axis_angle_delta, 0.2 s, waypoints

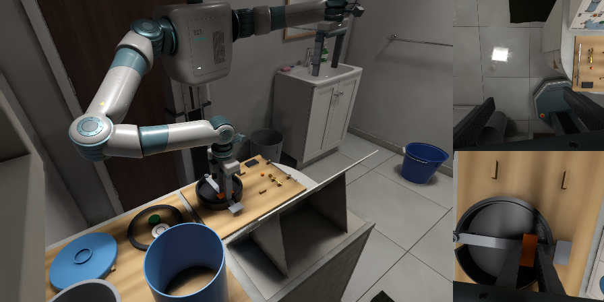R 469 -243 47, 0 0 -100, 99 -14 0, 25. L 495 269 378, 0 0 -100, 1 -100 0, 128. Base. Camera 968 -635 655, -64 53 -56, 66 75 -5

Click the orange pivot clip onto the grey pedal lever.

right position: 0.0 0.0 -0.6; gripper: 0.0
left position: 0.0 0.0 0.0
base: 0.0 0.0 0.0
